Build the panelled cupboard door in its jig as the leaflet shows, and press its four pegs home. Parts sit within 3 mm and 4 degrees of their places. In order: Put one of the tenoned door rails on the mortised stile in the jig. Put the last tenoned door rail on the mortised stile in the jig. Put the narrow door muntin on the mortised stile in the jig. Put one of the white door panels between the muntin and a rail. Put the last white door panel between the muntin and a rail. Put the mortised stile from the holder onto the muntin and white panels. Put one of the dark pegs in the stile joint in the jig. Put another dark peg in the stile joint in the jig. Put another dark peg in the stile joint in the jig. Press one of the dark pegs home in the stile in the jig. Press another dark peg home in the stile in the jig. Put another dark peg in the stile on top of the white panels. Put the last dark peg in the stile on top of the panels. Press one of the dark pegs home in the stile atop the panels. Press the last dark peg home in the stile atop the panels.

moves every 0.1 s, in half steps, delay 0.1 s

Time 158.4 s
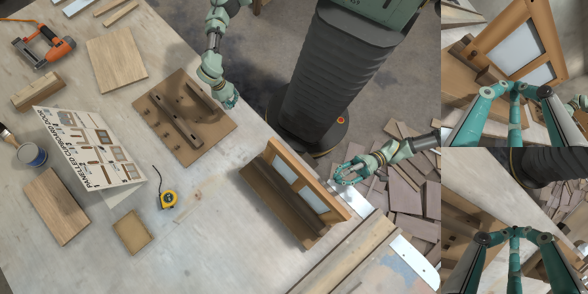C570 R499758390533594495573471439001t500491646i508504646m493504646e494693462 L593750308408498462498400509000t500507646i506496647m493496646e697702344

R572414466471508466500 L439478573515554526500i505498500m496498500e428510481
R572416466471508466500 L443480574514554528500t500504500m497498500e423520490
R570414464469510465500 L444480575515554526500t500503500i503498500m497498500
R571414462469510465500 L445476573515552526500
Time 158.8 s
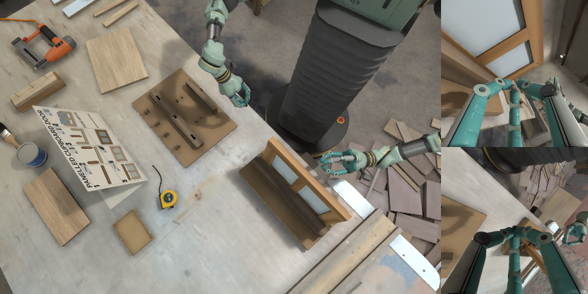C570 R512742383550584477562447442001t500491646i508504646m493504646e493692467 L582746322401484493516401498010t500513647i511494646m489494646e686703341

R572412464469508465500 L441474571515552526500t500503500i503498500m497498500
R571414468471508467500t500508496m509494494 L438476575515552526500
R564420472472508468500 L436476576515554526500t500503500i503499500m497498500
R549438478479506474500 L436474580515554526500i502499500m498499500
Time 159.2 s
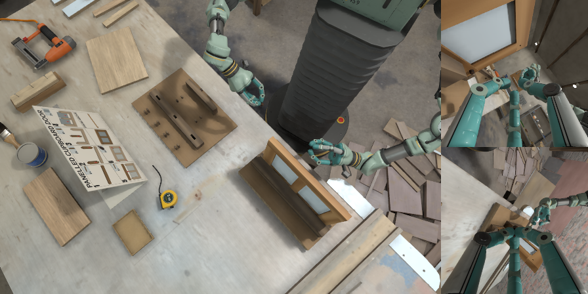C570 R525726375564566460546426451001t500491646i508504646m493504646e494694470 L572742336408468522528406482017t500517646i514492646m486492646e670708341

R535456482485504482500 L433470584515550526500t500503500i502499500m497499500
R520476490490502491500 L423456582512540521500t500502500i502499500m498499500
L414444577508530515500t500502500i502499500m498499500
L413434567504518508500
